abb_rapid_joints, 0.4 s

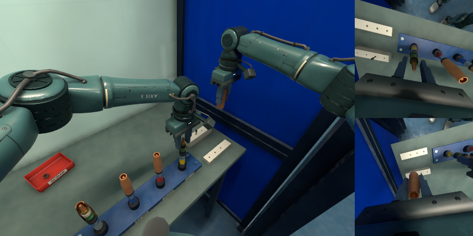R joints 92 29 -85 59 89 -96 -5, 597 -230 267, -1 0 -100, -58 82 1, 27. L joints 94 -3 -107 66 -79 76 -77, 487 -70 170, 0 0 -100, -58 82 0, 34. Torso joints 506. Base. Camera 114 -9 594, 77 -9 -64, -11 -99 0
T_ROB_R: MoveAbsJ [92.3,29.3,-85.4,59.2,89.2,-96.1,-5.2], vmax, fine, tool0;
T_ROB_R: g_MoveTo 27.0;
T_ROB_L: MoveAbsJ [93.9,-3.2,-106.7,66.5,-79.5,76.3,-76.9], vmax, fine, tool0;
T_ROB_L: g_MoveTo 34.0;
Set_torso [506.3];
Set_base [0.0,0.0,0.0];

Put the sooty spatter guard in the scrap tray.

T_ROB_R: MoveAbsJ [92.3,29.3,-85.4,59.3,89.2,-96.1,-5.1], vmax, fine, tool0;
T_ROB_R: g_MoveTo 14.3;
T_ROB_L: MoveAbsJ [93.5,-3.2,-107.0,66.6,-79.9,75.7,-76.8], vmax, fine, tool0;
Set_base [-0.1,-0.1,0.0];
